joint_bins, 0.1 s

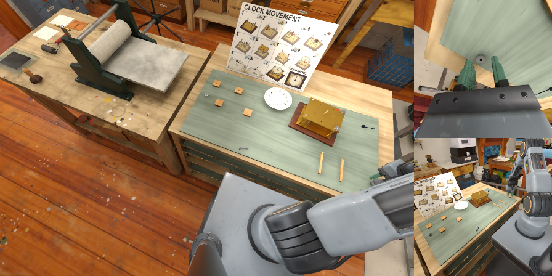R joints 47 46 96 0 38 -6, 393 -354 47, 0 0 -100, 66 75 0, 34. Torso joints 522. Base. Camera -3 190 729, 40 17 -90, 39 -92 0

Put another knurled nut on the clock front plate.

128 128 128 128 128 128 92 128 128 128 128
